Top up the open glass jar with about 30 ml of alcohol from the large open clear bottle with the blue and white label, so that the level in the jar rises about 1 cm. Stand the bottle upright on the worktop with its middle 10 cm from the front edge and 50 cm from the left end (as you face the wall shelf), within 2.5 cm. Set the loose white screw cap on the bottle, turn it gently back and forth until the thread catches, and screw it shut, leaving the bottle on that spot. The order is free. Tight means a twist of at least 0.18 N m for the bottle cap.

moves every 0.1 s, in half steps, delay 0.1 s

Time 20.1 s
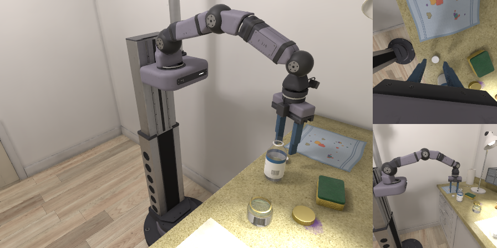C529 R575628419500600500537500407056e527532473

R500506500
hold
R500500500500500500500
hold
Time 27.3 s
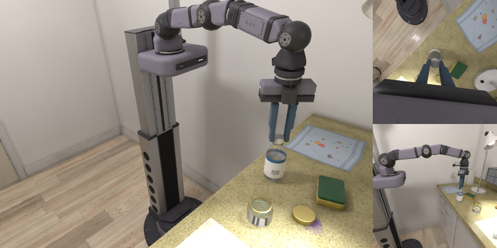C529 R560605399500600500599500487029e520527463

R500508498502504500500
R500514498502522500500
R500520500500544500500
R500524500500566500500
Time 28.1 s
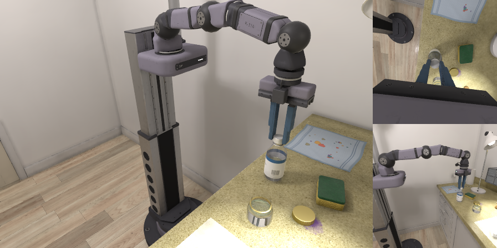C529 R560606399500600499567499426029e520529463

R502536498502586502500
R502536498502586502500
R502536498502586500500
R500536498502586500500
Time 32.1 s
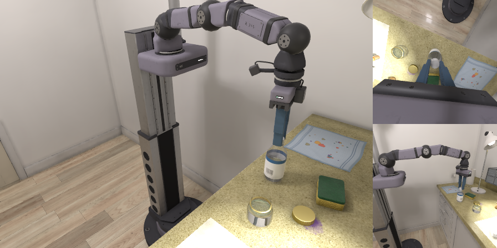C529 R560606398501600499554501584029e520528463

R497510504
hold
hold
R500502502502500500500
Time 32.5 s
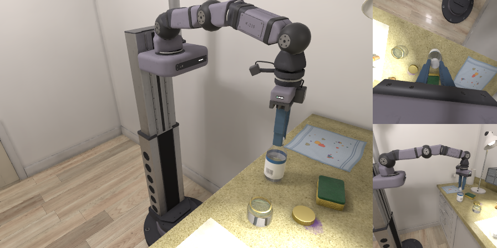C529 R560606398500600499554501584029e520528463

R497504504502500500515
R497504504502500500511
hold
hold
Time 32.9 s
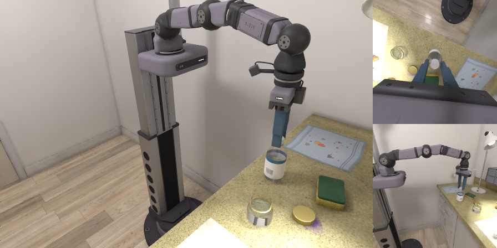C529 R560607399500600499554500584040e519527463

R500500502502496500500
R500494502502478500500
R500488500502458500500
R500484500502442500500
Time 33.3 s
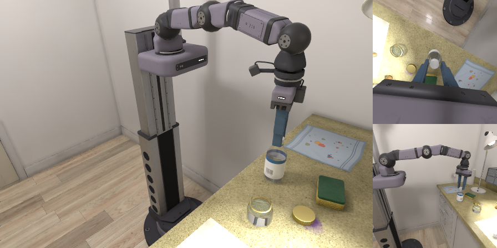C529 R560606399500600500545500590040e520528463

R500486500502434500500
R500490498500442500500
R500496500500456500467
R500498502500476500500
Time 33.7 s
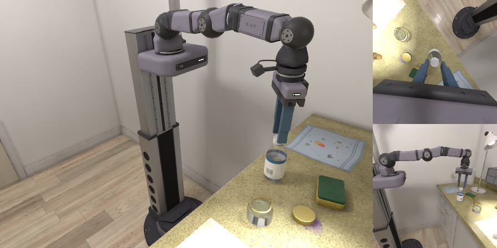C529 R560603399499600501503499600040e520533462

hold
hold
hold
hold
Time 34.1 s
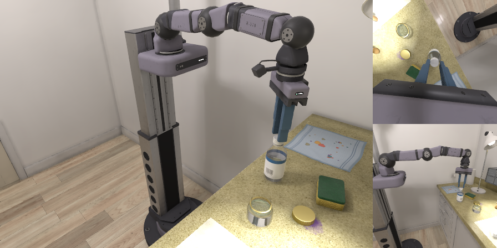C529 R560603399499600501496499600016e520532463

hold
hold
hold
hold
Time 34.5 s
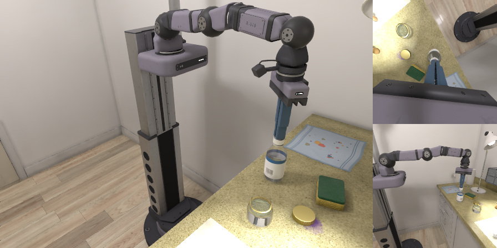C529 R560603399499600501496499600003e520532463

R500504500
R500512500
R500516500
R500522500
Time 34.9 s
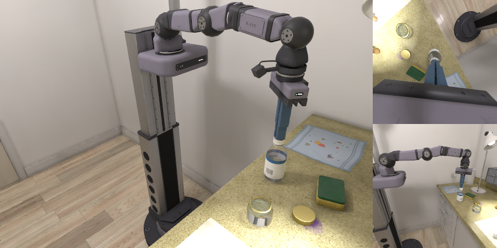C529 R560603399499600501496499600003e520532463

R500528500502500500500
R500534500
R500538500502502500500
R500540500504506503500
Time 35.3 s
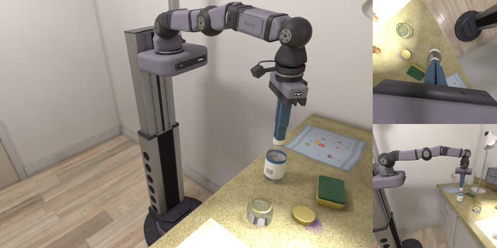C529 R560603399500600500496500600003e520532463

R500544502504512503500
R500544502504518503500
R498546502504518503500
R498546500504514503500
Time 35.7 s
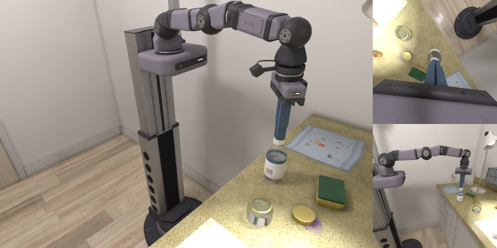C529 R560603399500600499505501600003e520531463

R498546502504512503500
R498548502506510503500
R498548502506508503500
R505506495500500500500
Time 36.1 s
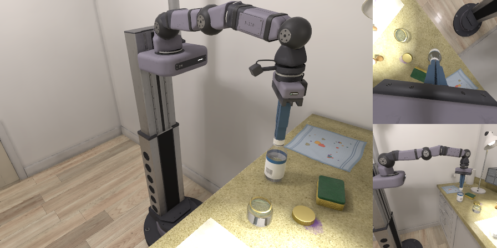C529 R560603399501600499511500599003e520531463

hold
hold
R498508502
hold
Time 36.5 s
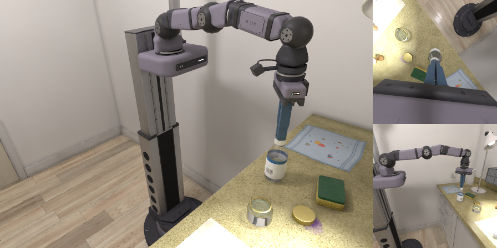C529 R561603398500600499511501599003e520529463

hold
hold
hold
R500490498496500497500
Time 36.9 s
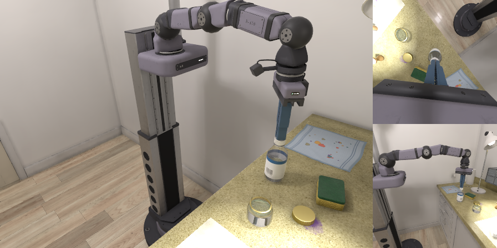C529 R561603398500600499511501599003e520529463

R500470498493500495540
R497454504487500492540
R495452509485500490540
R492452513483500490517
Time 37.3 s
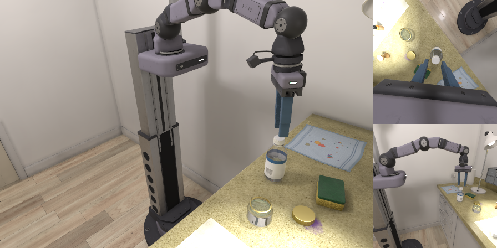C529 R561596399505600492511507599045e518515466

R488460516482500487500
R485466522478500485500
R480470526476502485500
R480472528476502485500
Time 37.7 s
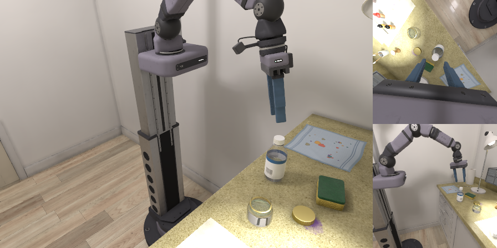C529 R558588402515596477512522597060e511493477

R484478526478500485500
R485482522482500487500
R487484518485500490500
R490486513489500492500
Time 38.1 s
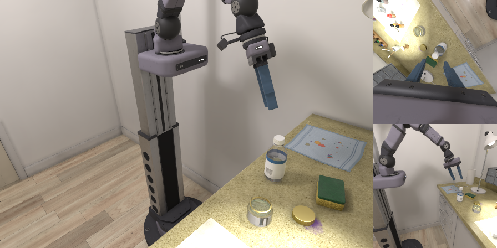C529 R555582408525589461515536592060e503481489

R495492507493500495500
R497498504
hold
hold
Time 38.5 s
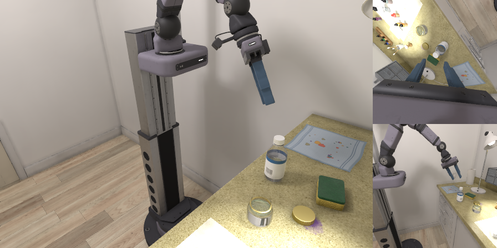C529 R554581409528586457517540590060e500477493

hold
hold
hold
hold
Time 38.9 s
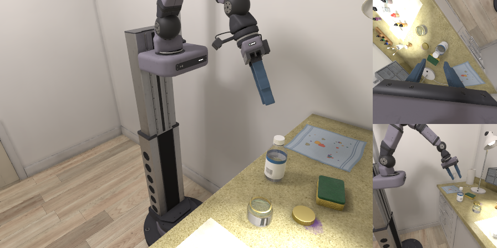C529 R554581409527586457517539590060e500477493

hold
hold
hold
hold
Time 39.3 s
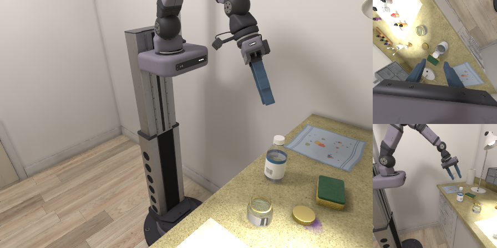C529 R554581409527586457517539590060e500477493

hold
hold
hold
hold
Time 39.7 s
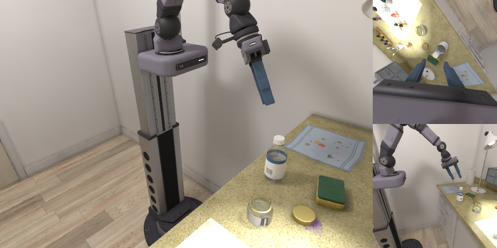C529 R554581409527586457517539590060e500477493

done
